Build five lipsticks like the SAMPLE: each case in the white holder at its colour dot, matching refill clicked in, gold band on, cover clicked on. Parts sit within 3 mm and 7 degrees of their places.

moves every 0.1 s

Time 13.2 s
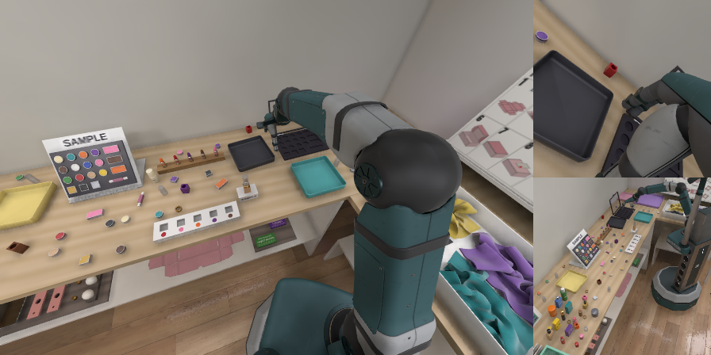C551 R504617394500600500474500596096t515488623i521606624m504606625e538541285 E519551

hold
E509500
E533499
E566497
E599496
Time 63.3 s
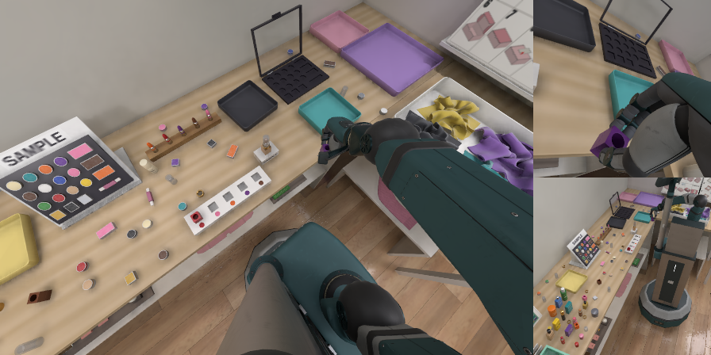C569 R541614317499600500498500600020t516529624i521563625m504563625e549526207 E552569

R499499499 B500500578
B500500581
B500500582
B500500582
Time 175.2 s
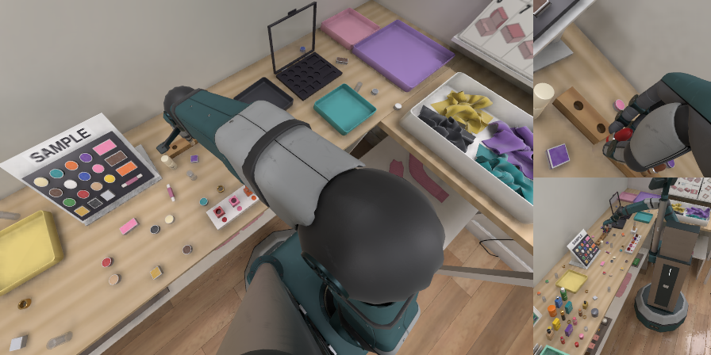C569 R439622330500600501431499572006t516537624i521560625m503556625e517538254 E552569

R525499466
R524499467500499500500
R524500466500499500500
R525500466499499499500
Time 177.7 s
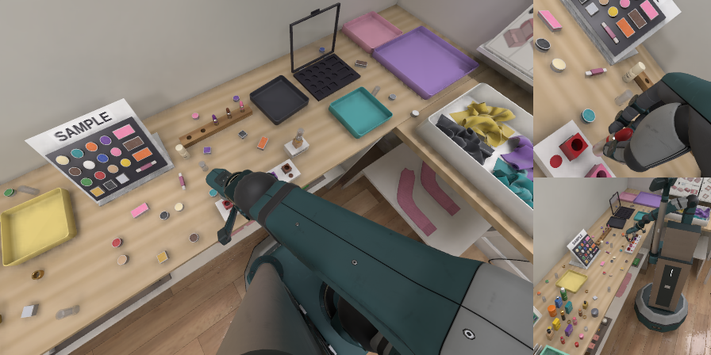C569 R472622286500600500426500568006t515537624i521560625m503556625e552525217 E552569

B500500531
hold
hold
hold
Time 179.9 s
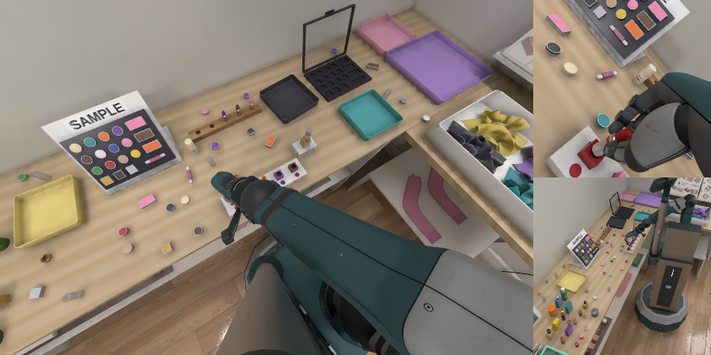C569 R472628287496600500430497572006t514537624i521559625m503557625e549525220 E552569

hold
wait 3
R501500500
hold
R501501500
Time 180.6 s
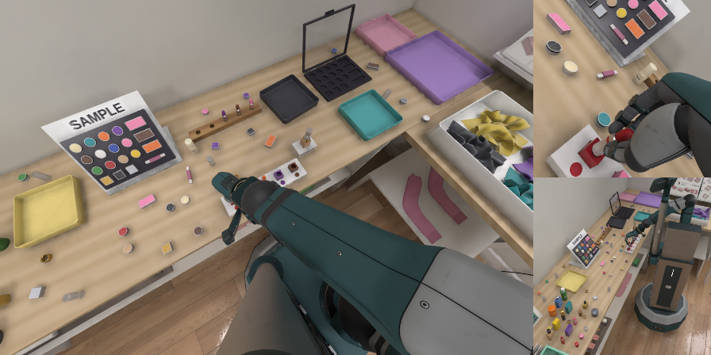C569 R472629287496600500430497572006t514537624i521559625m503557625e549525220 E552569

R501502500
R500503500
R500503500
R500502500
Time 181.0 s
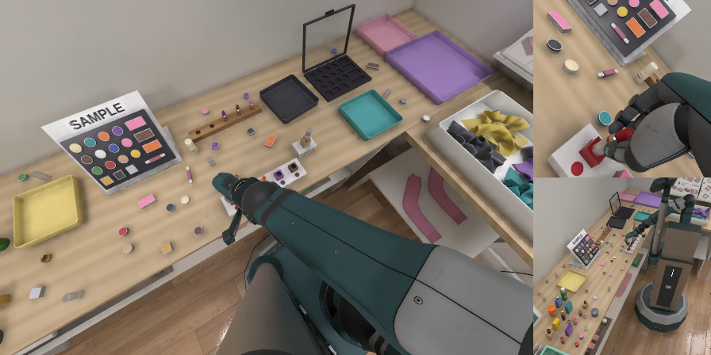C569 R472629287496600500430497572006t514537624i521559625m503557625e548525220 E552569

R500503500
R500504500
R500500500t502520492m502492496
hold
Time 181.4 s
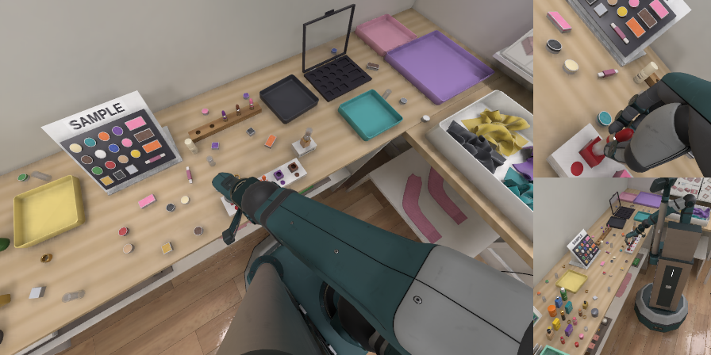C569 R472629287496600500430497572006t514537624i521559625m504557625e548525220 E552569

hold
Rm500493497
hold
hold
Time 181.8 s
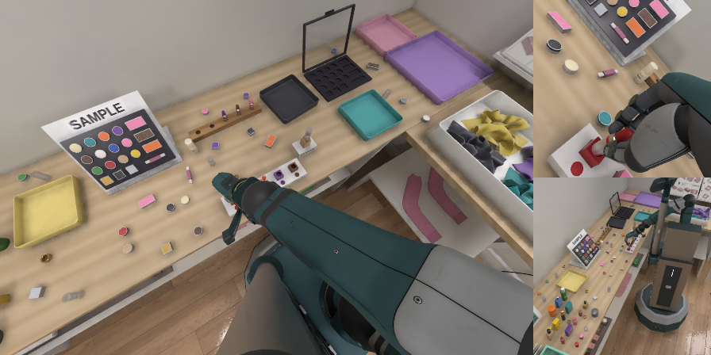C569 R472629287496600500430497572006t514537624i521559625m504557625e548525220 E552569

R501499500
hold
R501499501
R501499502
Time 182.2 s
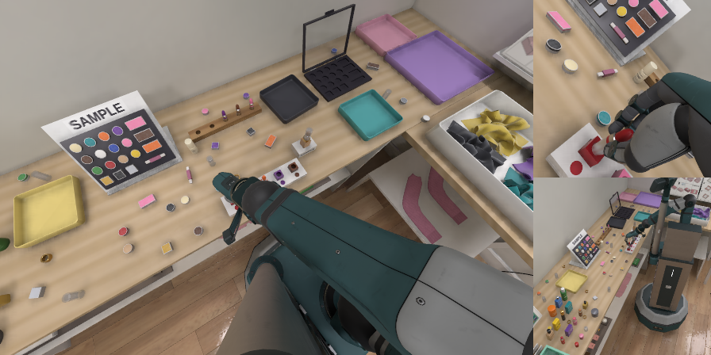C569 R472629287496600500430497572006t514537624i521559625m504557625e549525220 E552569

hold
hold
R500500500500500500500
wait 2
Rt503520492m501492496
R499500500
hold
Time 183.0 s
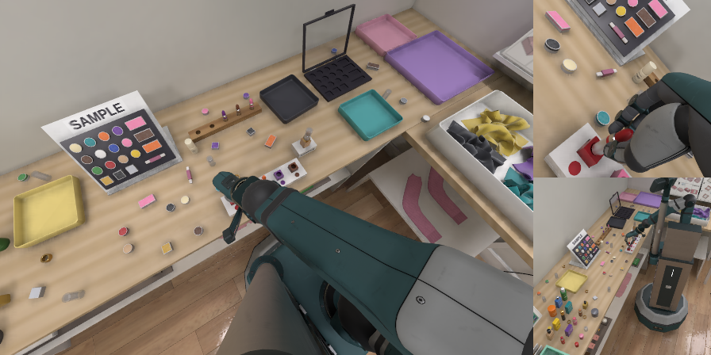C569 R472629287496600500430497572006t515537624i521559625m504557625e548525220 E552569

R499501500
R500503500
R500503500
R500503500
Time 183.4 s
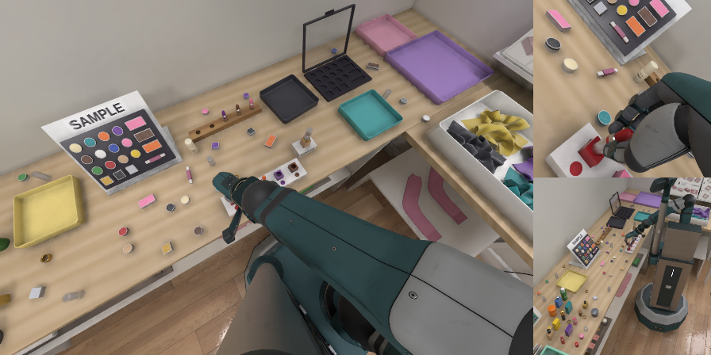C569 R472630287496600500430497572006t515537624i521559625m504557625e548525221 E552569

R500503500
R500504500
R500503500
R500503500
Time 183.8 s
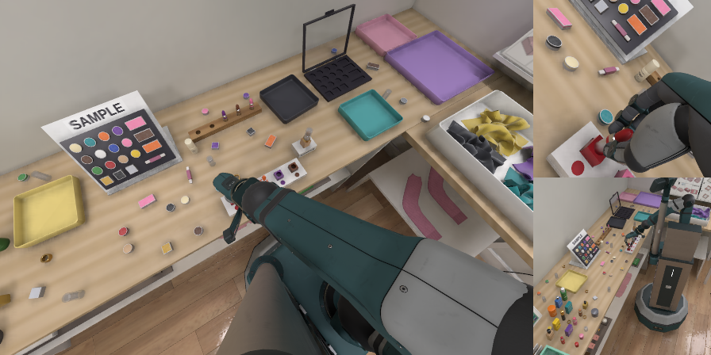C569 R472631287496600500430497572006t515537624i521559625m504557625e547525222 E552569

R500503499
R500504500
R500503500
R500503500
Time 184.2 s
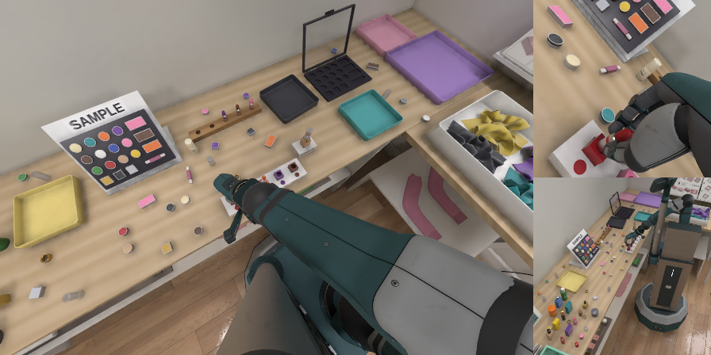C569 R472633287496600500430497572006t515537624i521559625m504557625e546525223 E552569

R500503500
R501504500t504520492
R501503500
R500500500
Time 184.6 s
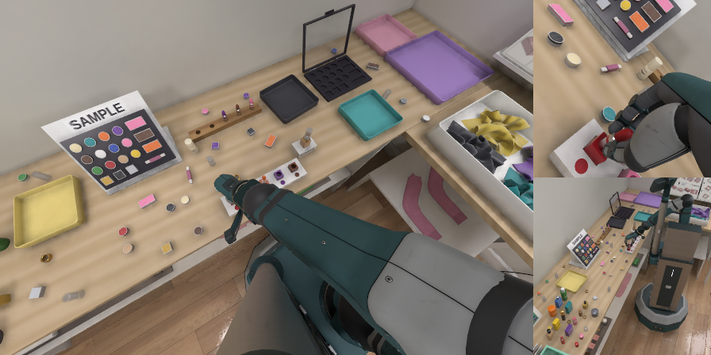C569 R472634287496600500430497572006t515536624i521559625m504556625e546525223 E552569

hold
hold
hold
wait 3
R501500499
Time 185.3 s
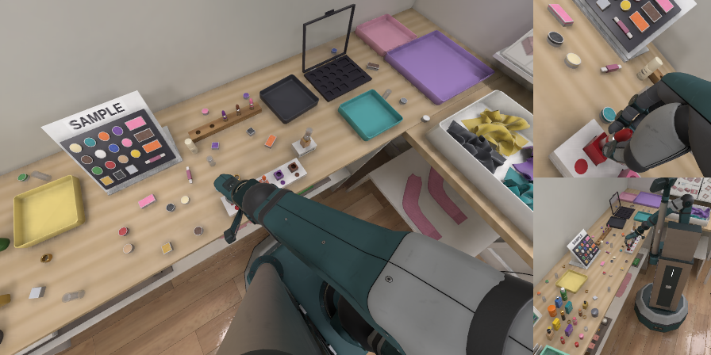C569 R472634287496600500430497572006t515536624i521559625m504556625e546525223 E552569

hold
hold
hold
R500501501
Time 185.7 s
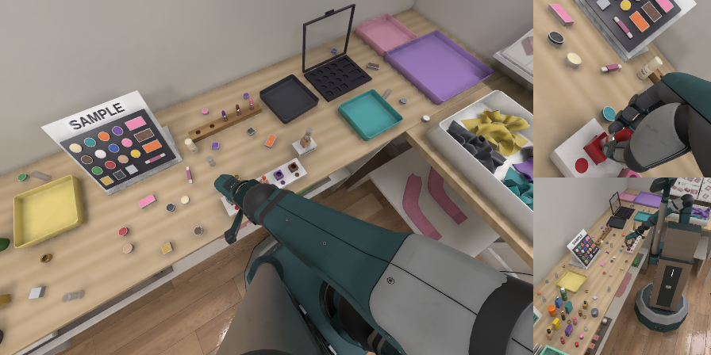C569 R472634287496600500430497572006t516536624i521559625m504556625e546525223 E552569

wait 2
Rt502519493i499486495m501495498
Rt501509497i499494498m500498499
Rt500499500i500501500m500501500
Rt500497500i500502500m500502500
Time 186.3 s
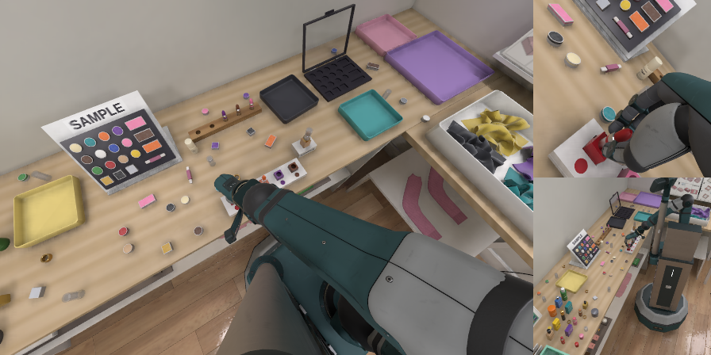C569 R472634287496600500430497572008t516535624i521560625m504557625e546525223 E552569

Rt500496500i500504500m500504500
Rt500488500i500512500m500513500
Rt500488500i500513500m500514500
Rt500491500i500507500m500510500
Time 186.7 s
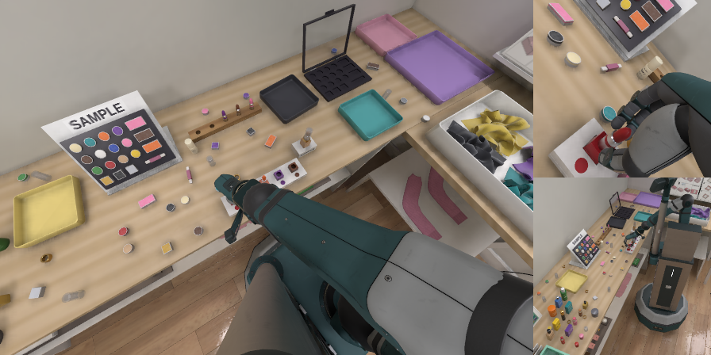C569 R472634287496600500430497572029t516525624i521571625m504568625e545525223 E552569

Rt499497500i500501500
hold
hold
hold
R500497500t500501500i500501500
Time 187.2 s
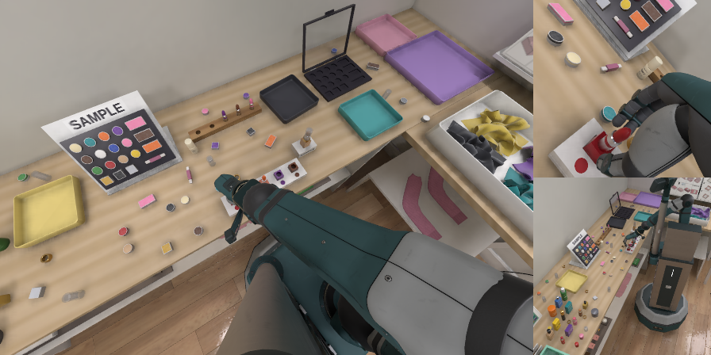C569 R472634287496600500430497572035t515522624i521572625m504572625e545525223 E552569

R499494500t501507499i499497500m500498500
R500490500t500502500i500498500
R501487500t500507499i500496500
R502483501t500498500i500501500m500501500
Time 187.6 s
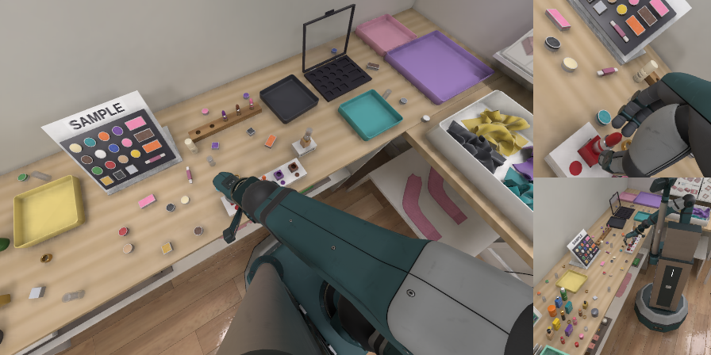C569 R472629287496600500430497572027t515527624i521569625m504570625e548525221 E552569

R501481504500501500500t500506499i500496500m500498500
R501483511500503500500t500497500i500500501m500499500
R502487520500504500500
R503494528500505499500t500496501i500502500
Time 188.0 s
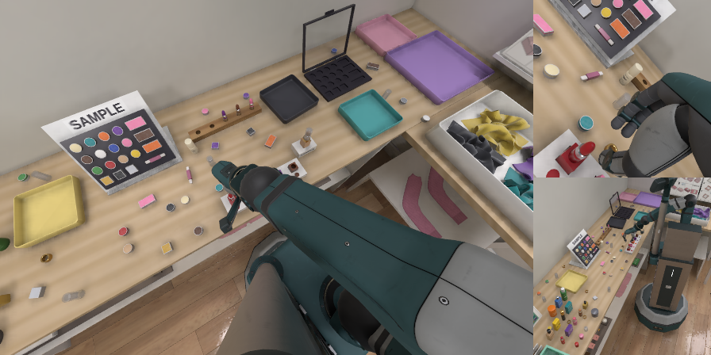C569 R473623293496600500434497575028t515526624i521569626m504569625e549525220 E552569

R504498533500506499500
R505501538500507500500
R506501542500508500500
R507500544500507499500
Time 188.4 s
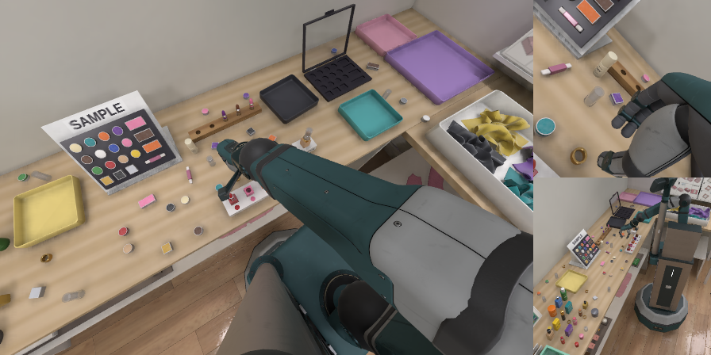C569 R475623309497600500442499581030t515525624i521570625m504569625e543525227 E552569

R508499544500507499500
R508500544501507500500
R508501544501506500500
R508501545501506499500
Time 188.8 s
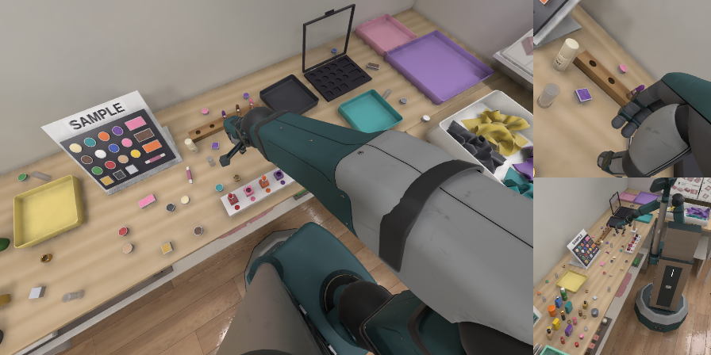C569 R477623327498600500449499586030t515525624i521570625m504569625e537527238 E552569

R508500545501505499500
R508499545501505500500
R508499546500505500500
R507501546500505500500
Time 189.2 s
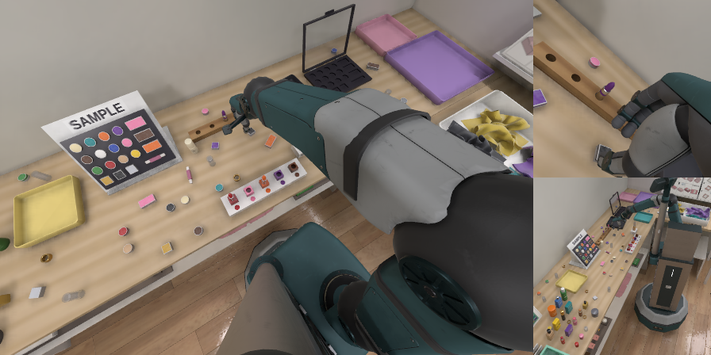C569 R480623346499600499456500590030t515525624i521570625m504569625e533531250 E552569

R506503546501504500500
R506503545501504500500
R507502544501504500500
R507501540500503500500
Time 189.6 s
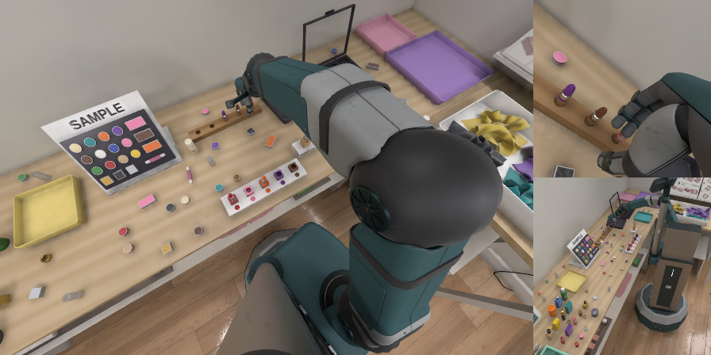C569 R482624365499600500462500592030t515525624i521570625m504569625e530538263 E552569

R506501537500503499500
R505505533501502500500
R504510529501502500500
R502515519
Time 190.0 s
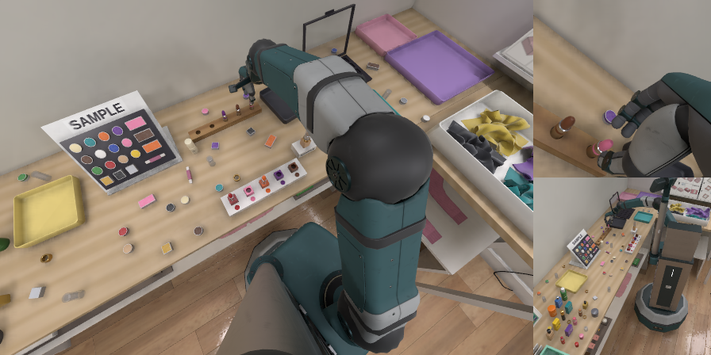C569 R484627378500600499465501593030t515525624i521570625m504569625e528546273 E552569

R502519509
R502519502
R501518500
R500514500
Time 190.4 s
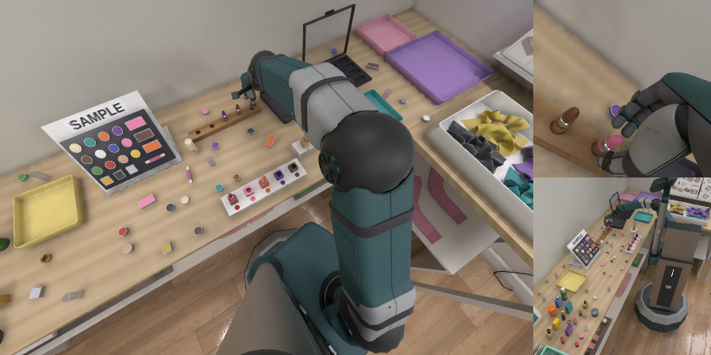C569 R484635379500600500465500594030t515525624i521570625m504569625e527549276 E552569

R500511499
R500506499
R500502499
hold
hold
